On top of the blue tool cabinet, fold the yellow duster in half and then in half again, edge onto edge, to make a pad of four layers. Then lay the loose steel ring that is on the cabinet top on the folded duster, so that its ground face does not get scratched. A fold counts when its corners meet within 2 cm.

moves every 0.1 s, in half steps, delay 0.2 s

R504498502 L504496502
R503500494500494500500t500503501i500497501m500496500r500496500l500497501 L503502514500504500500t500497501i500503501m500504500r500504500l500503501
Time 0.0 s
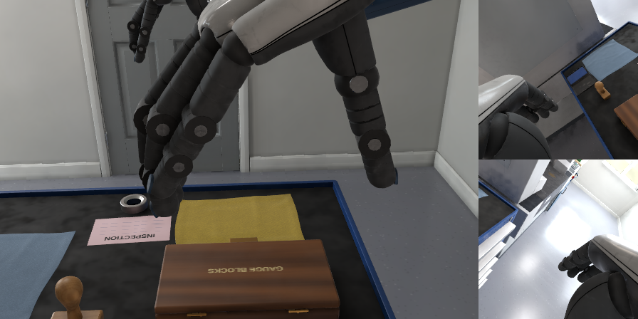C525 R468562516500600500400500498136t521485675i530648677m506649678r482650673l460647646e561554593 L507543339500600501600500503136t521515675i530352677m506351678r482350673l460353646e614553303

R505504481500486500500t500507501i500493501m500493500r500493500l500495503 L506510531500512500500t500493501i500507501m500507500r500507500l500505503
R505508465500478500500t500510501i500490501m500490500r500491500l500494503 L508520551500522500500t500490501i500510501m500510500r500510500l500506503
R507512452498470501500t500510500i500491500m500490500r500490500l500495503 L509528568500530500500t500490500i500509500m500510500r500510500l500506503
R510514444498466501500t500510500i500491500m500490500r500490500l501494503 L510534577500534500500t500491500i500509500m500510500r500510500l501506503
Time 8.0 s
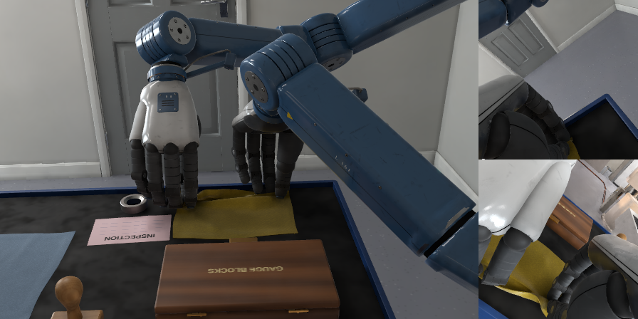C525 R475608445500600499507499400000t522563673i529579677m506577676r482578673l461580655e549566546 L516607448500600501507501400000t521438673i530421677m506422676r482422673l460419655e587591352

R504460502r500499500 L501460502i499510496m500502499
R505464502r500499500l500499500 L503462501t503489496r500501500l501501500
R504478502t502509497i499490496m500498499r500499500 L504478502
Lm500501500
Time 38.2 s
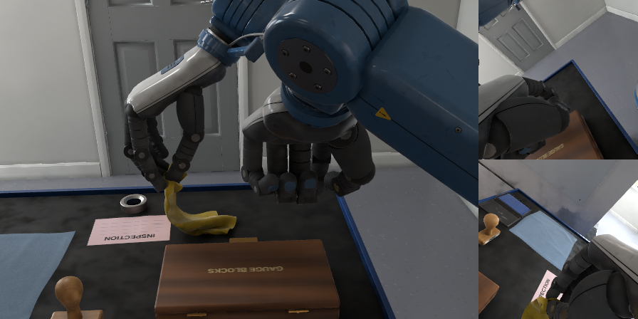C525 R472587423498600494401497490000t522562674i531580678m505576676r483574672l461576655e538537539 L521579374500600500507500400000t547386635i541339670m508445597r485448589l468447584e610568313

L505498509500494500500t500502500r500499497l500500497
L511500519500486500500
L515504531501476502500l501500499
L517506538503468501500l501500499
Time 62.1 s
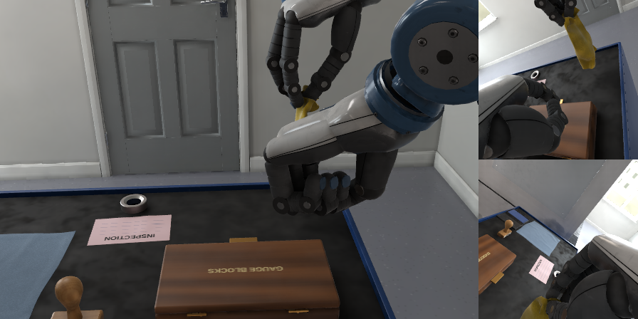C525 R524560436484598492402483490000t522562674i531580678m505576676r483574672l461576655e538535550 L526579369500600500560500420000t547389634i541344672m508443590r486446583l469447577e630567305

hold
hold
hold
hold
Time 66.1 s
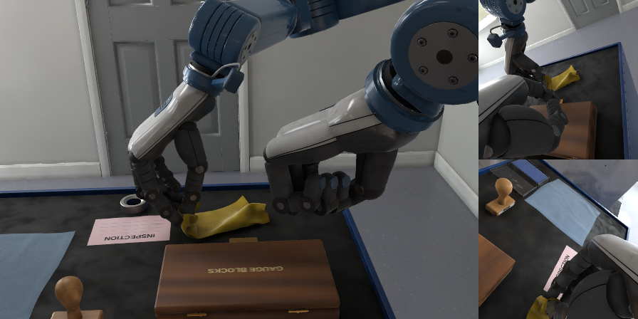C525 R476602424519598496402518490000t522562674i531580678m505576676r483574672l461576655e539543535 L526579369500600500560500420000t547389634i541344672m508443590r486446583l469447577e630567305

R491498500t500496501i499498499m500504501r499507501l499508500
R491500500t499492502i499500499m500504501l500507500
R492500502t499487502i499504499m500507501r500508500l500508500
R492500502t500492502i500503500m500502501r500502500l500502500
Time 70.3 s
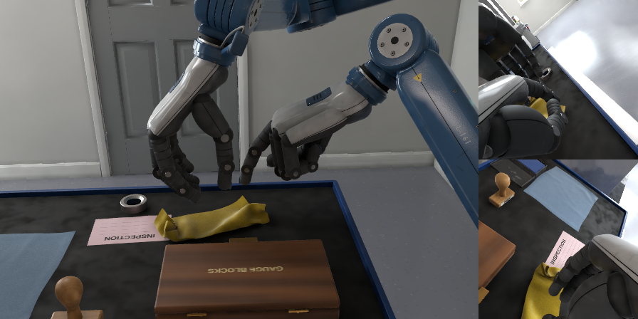C525 R486594430530595495405529489025t521543677i530589678m506590678r482590673l461593655e539542542 L524597434492600501599508493000t547389634i541344672m508443590r486446583l469447577e605603352

R511496503497464506500t501509497i500495498m500497499 L522470400498518497500
R511496503495464507500t500501500i500501500m500499500 L519476392500520496500
R509496504495464507500t500498501i500502501e504502523 L519476392501522497500
R510496506497464506500e502496520 L518476393499522498500
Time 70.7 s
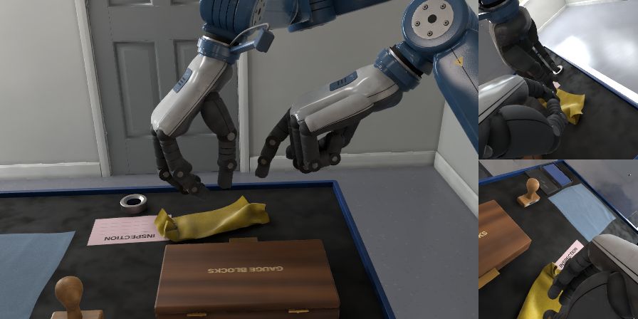C525 R488594430525597501410524463013t522551675i530583677m506586677r482587673l461590655e540543547 L529589415493600501598507482000t547389634i541344672m508443590r486446583l469447577e616595332

R513496506497464506500 L517478396499520498500
R515498505496464505500 L517480408501518497500
R514500504494464506500 L514482423501514497500e557460454
R512500505494466506500 L508488449499510498500
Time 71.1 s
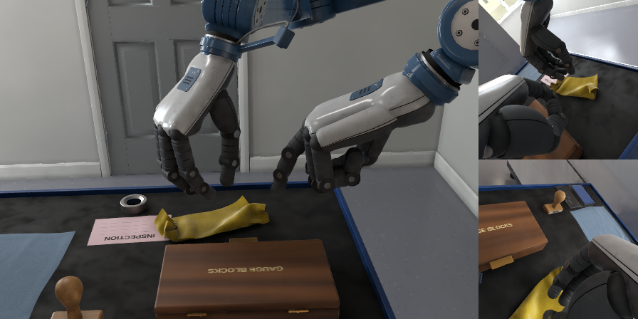C525 R490594431519598505423518439017t522547676i530586678m506586678r482587673l461590655e540542551 L533584393494600502594506466000t547389634i541344672m508443590r486446583l469447577e634582314

R513500506496466505500 L506494474
R512500505495464503500 L502496492
R513500502494464501500
R514502504495464498500
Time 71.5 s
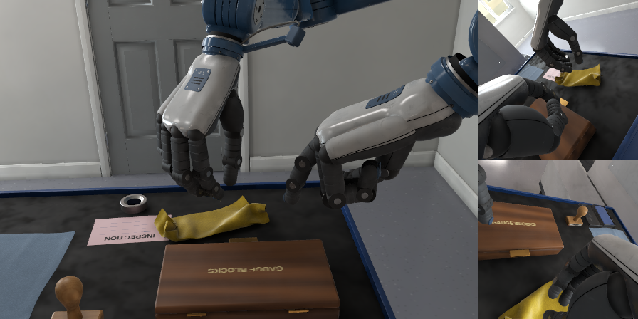C525 R492594431513599507442513420017t522547676i530586678m506586678r482587673l461590655e541544554 L534582383495600502591505460000t547389634i541344672m508443590r486446583l469447577e639578310

R514502504495464498500 L503498501
R514502504494464501500
R513500502494464501500
R514502504496464500500
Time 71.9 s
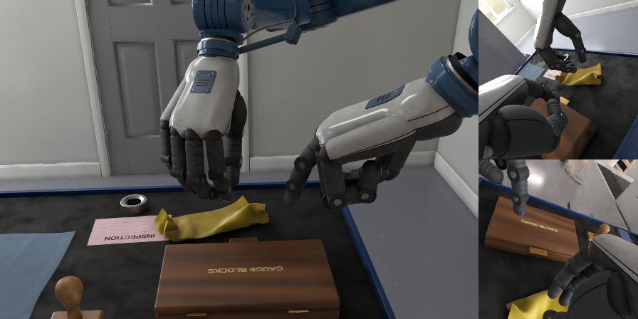C525 R494595431511599507467510406017t522547676i530586678m506586678r482587673l461590655e542546555 L534582383495600502592505460000t547389634i541344672m508443590r486446583l469447577e639578310

R515504503495464498500
R515504503495464498500e499506482
R515504503496464500500e497502479
R515502503496464500500
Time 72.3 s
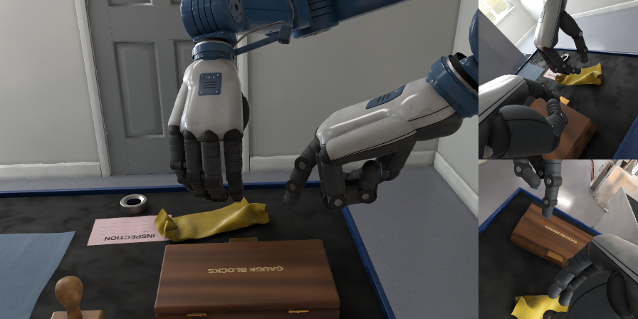C525 R497596431508600505494505400017t522547676i530586678m506586678r482587673l461590655e543548553 L534582383495600502592505460000t547389634i541344672m508443590r486446583l469447577e639578310

R515504503496464500500
R514502504496466500500
R513502502497468499500
R512502500497474499500
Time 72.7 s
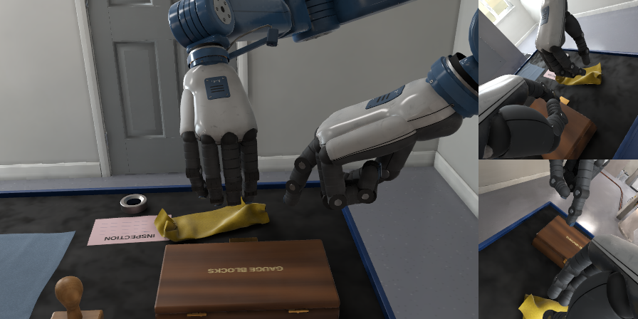C525 R499597431506600503522502402017t522547676i530586678m506586678r482587673l461590655e543550550 L534582383495600502592505460000t547389634i541344672m508443590r486446583l469447577e639578310

R510502501499482498500
R506500503500490500500
R504498502500496500500
R504498502500498500500
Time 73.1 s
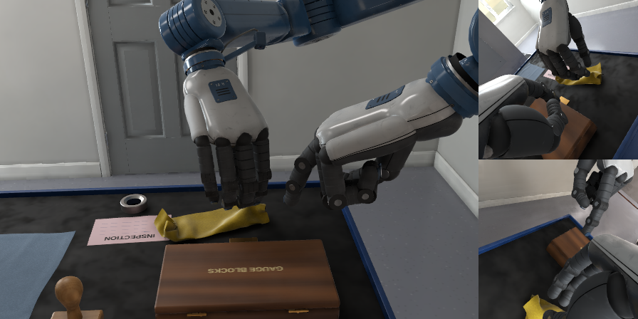C525 R501598431506600502538500408017t522547676i530586678m506586678r482587673l461590655e542550546 L534582383495600502592505460000t547389634i541344672m508443590r486446583l469447577e639578310

hold
hold
hold
R506498503500510500500t500501500i500499500r500498500l500498500
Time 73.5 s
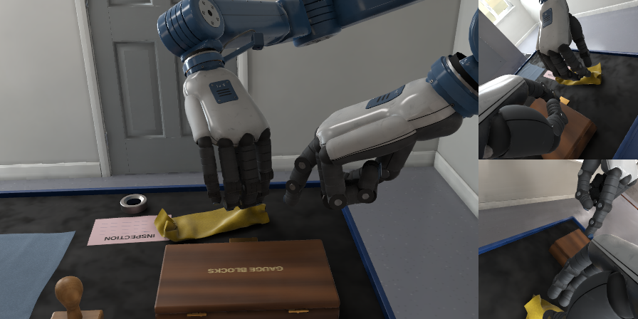C525 R501598431505600502540500408017t522547676i530586678m506586678r482587673l461590655e542550546 L534582383495600502592505460000t547389634i541344672m508443590r486446583l469447577e639578310

R509498504499518503500t500505499i500496499m500499500
R514498504498524504500t500501500i500499500m500499500
R515498503498528504500t500504499i500497499m500498500
R515500503499530503500t500498501i500501500m500499500e507504533
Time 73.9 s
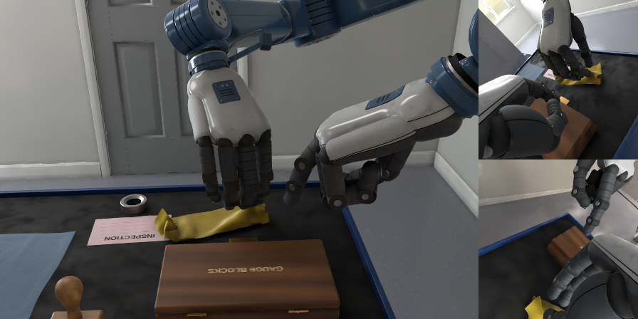C525 R503598431504600501529500404013t522550676i530584678m506585678r482586673l461588655e543552551 L534582383496600502592505460000t547389634i541344672m508443590r486446583l469447577e639578310

R514500504499528503500e506500531
R514500504498528504500m500501500
R513500502498528504500
R513502502498526504500
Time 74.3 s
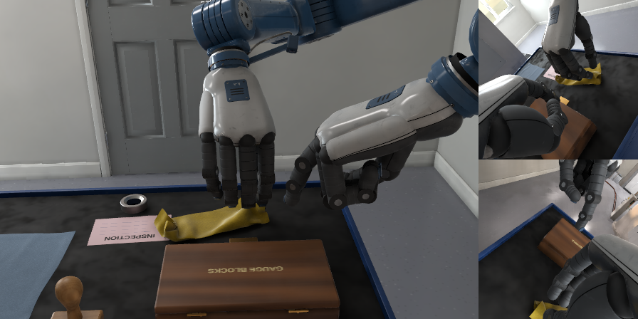C525 R505599431502600500507500400015t522548677i530584678m506584678r482586673l461588655e545552558 L534582383495600502592505460000t547389634i541344672m508443590r486446583l469447577e639578310

R511504503498524504500
R511510503499516503500
R511518503498508501500
R505524502498502501500
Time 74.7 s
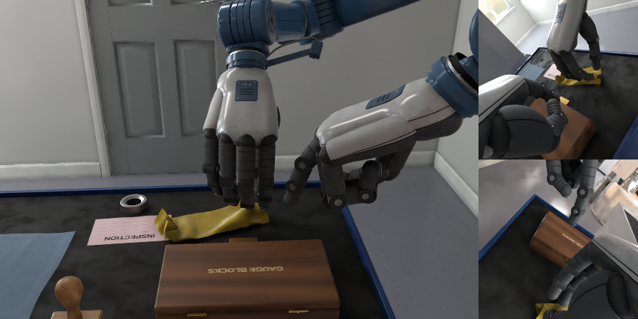C525 R507600431500600499489499401015t522548677i530584678m506585678r482586673l461588655e547554563 L534582383495600502592505460000t547389634i541344672m508443590r486446583l469447577e639578310

R504526502
R503526501
R502524503
R502512503
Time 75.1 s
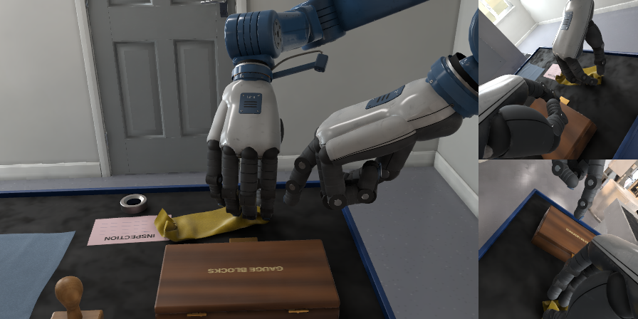C525 R508606431500600499489499401015t522548677i530584678m506585678r482586673l461588655e549557563 L534582383495600502592505460000t547389634i541344672m508443590r486446583l469447577e639578310

hold
hold
hold
R500504504500490500500t499496500i500502500m500502500r500502500l500502500
R499506510500480500500
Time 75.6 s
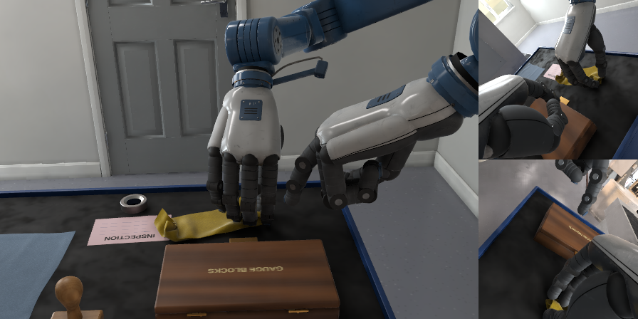C525 R508607431500600499489499401015t522549677i530584678m506585678r482586673l461588655e549558563 L534582383495600502592505460000t547389634i541344672m508443590r486446583l469447577e639578310

R497506511500478500500t498493500i500504500m500504500r500504500l500504500
R496504514500480500500r500502500l500502500
R496504514500480500500t498489501i500505500m500506501r500504500l500504500
R495504512500480500500t498490501m500505501
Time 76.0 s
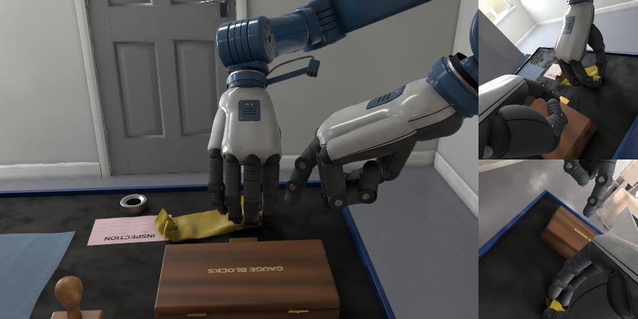C525 R507608432500600499502499400019t522548676i530588678m506588677r482589673l460592655e548557562 L534582383495600502592505460000t547389634i541344672m508443590r486446583l469447577e639578310

R497504511500480500500t498488501i500504500m500507501r500504500l500504500
R496504509500480500500t499490501m500506501
R496504509500478500500t499490501i500502500m500507500r500503500l501503500e492494482
R493504508500478500500t499491501i500503500m500506500r500504500l501504500
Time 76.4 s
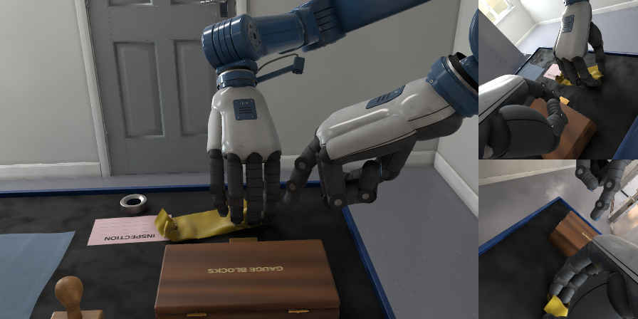C525 R506608434500600499516499401033t521539676i530593678m506594678r482593673l460596655e547557560 L534582383495600502592505460000t547389634i541344672m508443590r486446583l469447577e639578310

R493504508500478500500l500503500
R493504508500478500500t498491501i500503500m500504501r500503500l500503500
R493506508500478500500
R493504508500480500500t498496501
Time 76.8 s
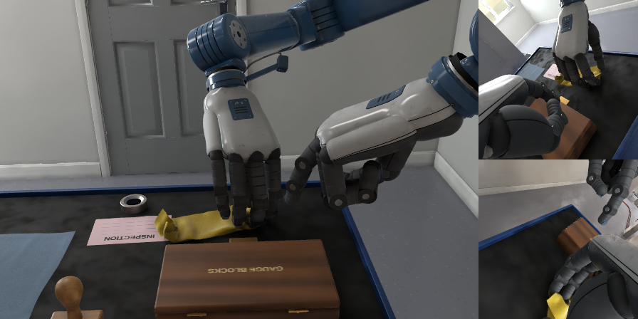C525 R505608435500600499532499405042t522534676i530596678m506600678r482597673l461600655e546555556 L534582383495600502592505460000t547389634i541344672m508443590r486446583l469447577e639578310

R495506507500488500500t499506500i500497500m500499500r500496500l500496500
Rt500515498i500493499m500495499
Rt500522495i500490498m500493498
R503506501499498498500t500517496r500498500l500498500
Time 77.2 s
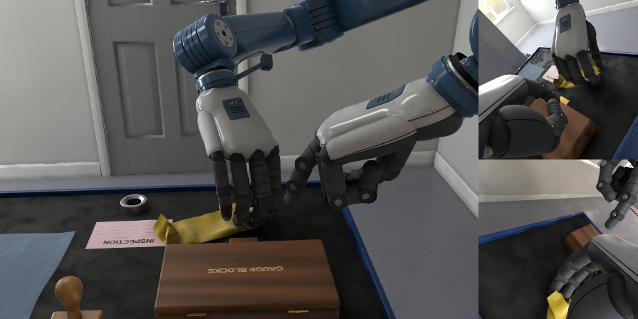C525 R503608436500600499542499409043t523534677i530596678m506601678r482596673l461599655e545555554 L534582383495600502592505460000t547389634i541344672m508443590r486446583l469447577e639578310

Rt500504499i500497500m500498500r500497500l500497500
Rt499495502i500501501r500496500l500497500
Rt499493502i500502501l500497500
Rt499494502m500500501r500497500l500497500
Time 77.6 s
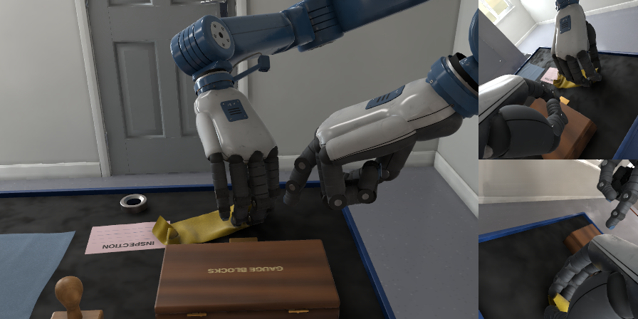C525 R503608436501600499543498410018t523551673i530587676m506594676r482592673l461595655e545555553 L534582383495600502592505460000t547389634i541344672m508443590r486446583l469447577e639578310

R502498503i500502501
R502482503t499494502i500503501m500500501r500501500l500501500
R502462503t500493502i500504501m500501501r500505500l500505500
R504446502t500494501i500505501r500506500l500506500
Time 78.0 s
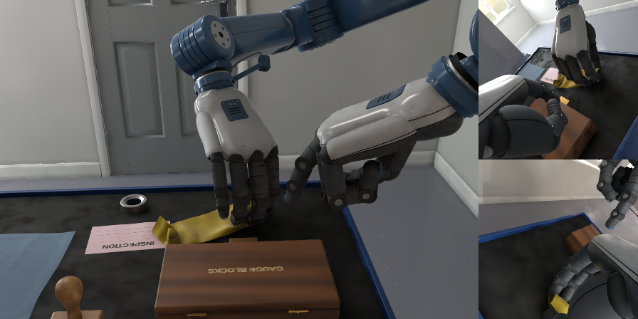C525 R503608436501600499543499410025t522546675i530590677m506594677r482589673l461592655e545554553 L534582383495600502592505460000t547389634i541344672m508443590r486446583l469447577e639578310

R505444502r500505500l500505500e488470495
R503456501t500497500i500502500
R501468502l500501500
hold
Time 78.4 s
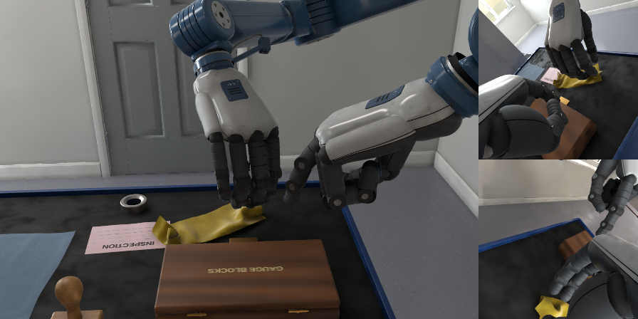C525 R503597436500600499543499410034t521539676i530595678m506595678r482596673l461598655e543549554 L534582383495600502592505460000t547389634i541344672m508443590r486446583l469447577e639578310

hold
R504498502
hold
hold
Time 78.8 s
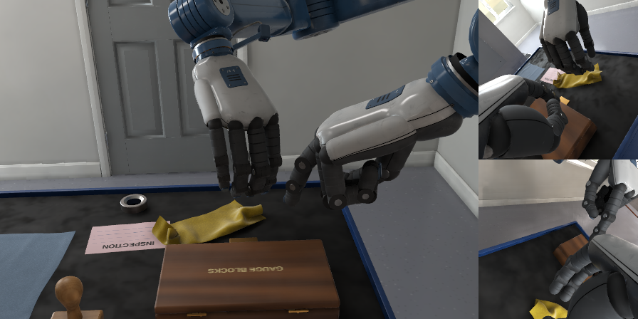C525 R503595436501600499543499410036t521538676i530595678m506595678r482596673l461599655e543548554 L534582383496600502592505460000t547389634i541344672m508443590r486446583l469447577e639578310

hold
R484502488502498499500t500503500i500496500m500497500r500495500l500496500 L505502525500496500500
R466506473502496496500t500507500i500493500m500493500r500492500l500493500 L506506552500492500500
R457510465504496495500t500510500i500490500m500491500l500491500 L506512575500488500500
R456512467504496495500t500504500i500495500m500495500r500494499l500495500 L507514588500484500500
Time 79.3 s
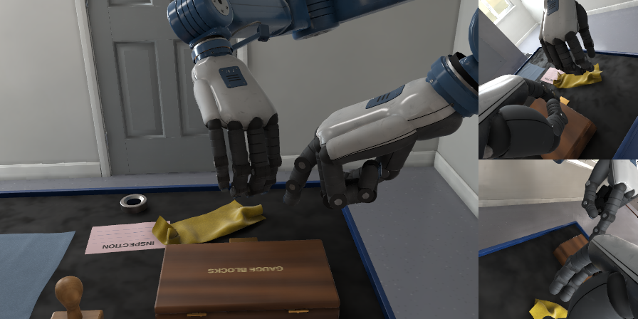C525 R501595434501600500544499410032t521539676i530593678m506593678r482593673l461596655e541548548 L535583386496600502592505462000t547389634i541344672m508443590r486446583l469447577e636580312

R466516476503496498500t500503500i500496500m500496500r500496500l500496500 L506518596499482503500e433554568
R478518485502496499500t500501500m500499500 L504520597499482503500e436558578
R491520492t501508498i500495498m500498499l500498500 L499524591501484502500
R498522497t500502500i500499500m500499500 L493528580501486502500
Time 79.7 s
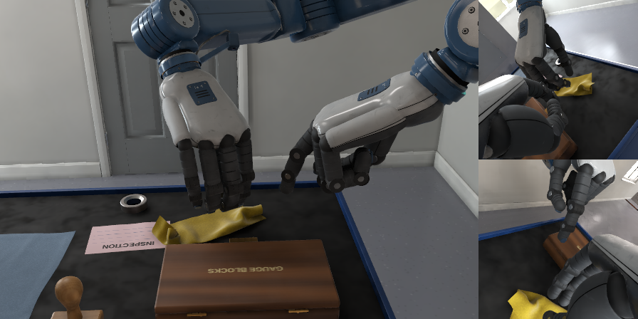C525 R492599428506600502547499412017t521546677i530585678m506585678r482585673l461589655e540546534 L535587404495600501597505474000t547389634i541344672m508443590r486446583l469447577e623591325

R501526502t500502500i500498500 L488534571499488503500
R501526502t500508498i500495499m500498500 L483538567499488503500
R501524502t499500500i500501500m499500500 L482538561501488502500
R503520501t499497501m500500501 L483534556501488502500
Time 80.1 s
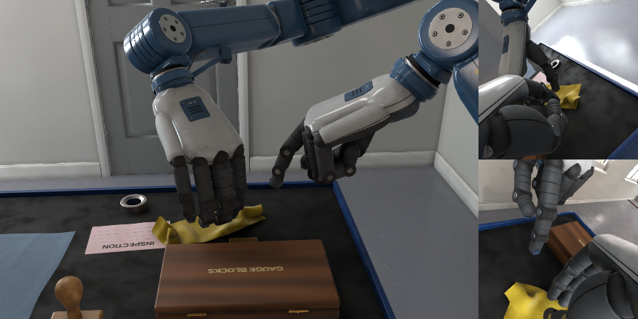C525 R491604427506600503548499412011t522550676i530582678m506584678r482585673l461587655e540548532 L533595421494600501599506485000t547389634i541344672m508443590r486446583l469447577e614600340

Rm500501500 L489524541499492503500
R504502502t500497501m500501501 L494516526499496503500
Rm500502501
Rt500497501
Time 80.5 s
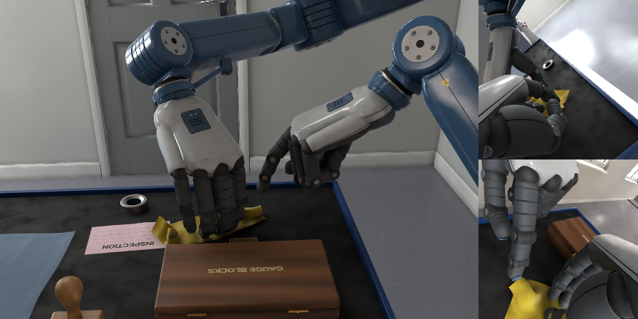C525 R491608427505600502548499412010t521551676i530583678m506582677r482585673l461587655e541549532 L529602431494600500600506493000t547389634i541344672m508443590r486446583l469447577e612605350

Ri500502500
Rt500496501i500502501m500503502 L501498502
hold
Rt500496501
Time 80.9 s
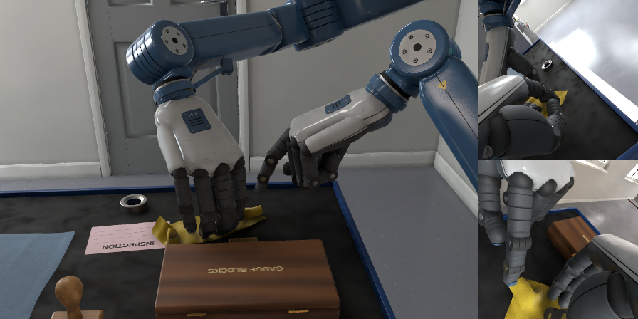C525 R491608427505600502548500412010t521551676i530583678m506582677r482585673l461587655e541549532 L529602432493600500600507493000t547389634i541344672m508443590r486446583l469447577e612605350

R502504503t500496501 L498500497
Rt500496501i500502500 L493506488
Rt500495501m500504501 L492514486
Rm500504501 L496524493
Rt499495501m500504502 L501530502
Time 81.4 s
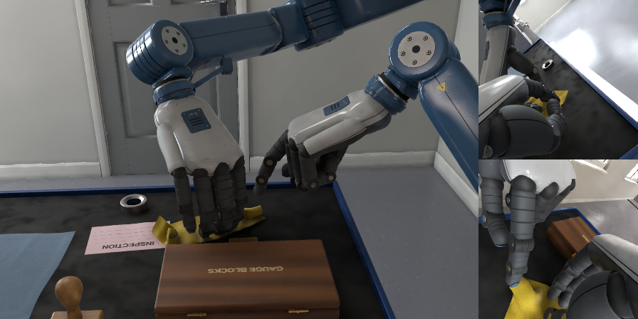C525 R491608427505600502548499412011t522550676i530583678m506583677r482585673l461587655e541549532 L528603430493600500600507493000t547389634i541344672m508443590r486446583l469447577e613605348

L504528502
L503522501
Rt499495501 L501516502
L501510502
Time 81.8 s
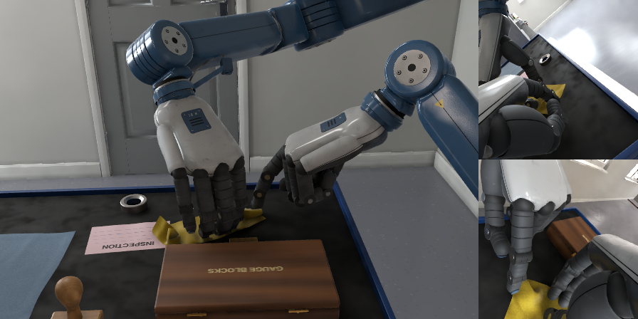C525 R491608427505600502548500412012t522550676i530583678m506583677r482585673l461587655e541549532 L527610429493600500600507493000t547389634i541344672m508443590r486446583l469447577e618606347

Ri501502501m499504502
Rt499495501 Li500502501
Rt499495502
Ri500502501m500504503 Li500503501
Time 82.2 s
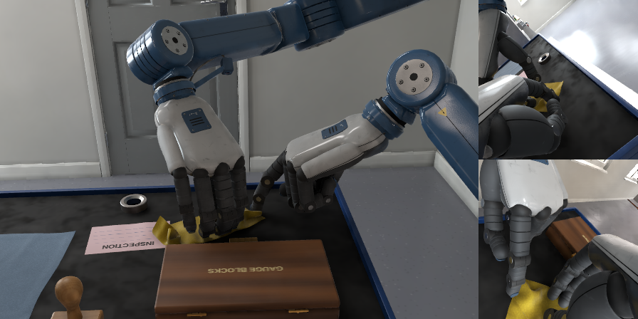C525 R491608427505600502548500412012t521550676i530583678m506583677r482585673l461587655e541549532 L527611429492600501599508493000t547389634i541342672m508443590r486446583l469447577e619606346

hold
L501500502i500503501
Rt500495501m500505502 L503492501
L504490500i500504502
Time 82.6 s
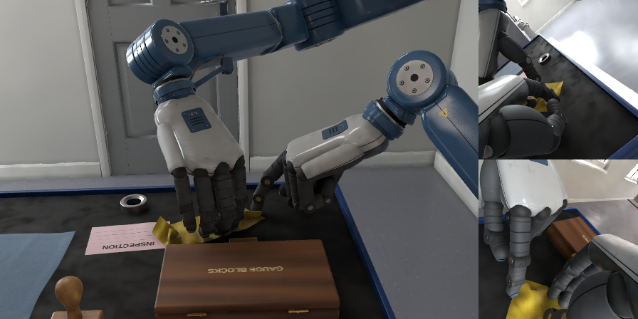C525 R491607427505600502548500412013t521549677i530584679m506583678r482585673l461587655e541549532 L527611429491600501599509493000t547389634i541343672m508443590r486446583l469447577e619606346

L506492494
Ri499501500 L507498492
L504506495i500499500
Rt500495501 L503508501i500498499
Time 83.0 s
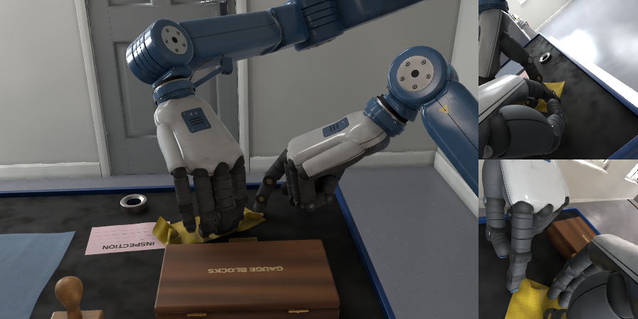C525 R491607427505600502548499412013t521549677i530584679m506583678r482585673l461587655e541549532 L528610428493600500600507493000t547389634i541346673m508443590r486446583l469447577e619606345

Rt500495500i500501500m499505502 L502508503
hold
hold
Ri501501500
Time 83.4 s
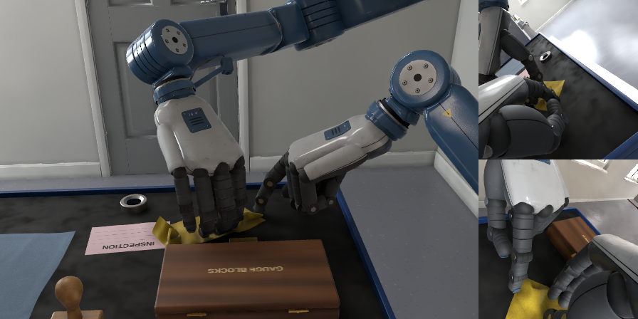C525 R491607427505600502548500412015t521548677i529584678m505583678r482585673l461587655e541549532 L528611428492600501599508493000t547389634i541343672m508443590r486446583l469447577e620606345

Rm500506502
Rt500498501i501500500 Li500502501
R502504503t500499500m500502501r500498500l500499500
Rt501505499i499497499m500499500r500495500l500495500 L499504503i500503501
Rt501509497i499495498m500497499r500494500l500494500 L497504506
Rt501510497i499495498m500497499 L494504513
L491504517
